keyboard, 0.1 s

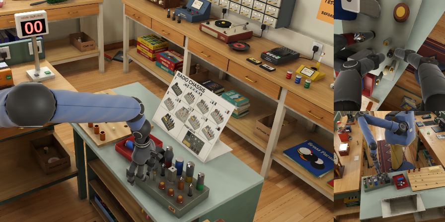R -18 1045 1184, 10 97 22, -57 23 -79, 46, tips 0 -22 176, 15 21 178, -15 72 178. Base. Camera 1127, 3 53 85, 100 -6 0

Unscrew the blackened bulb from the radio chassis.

> w1 e10
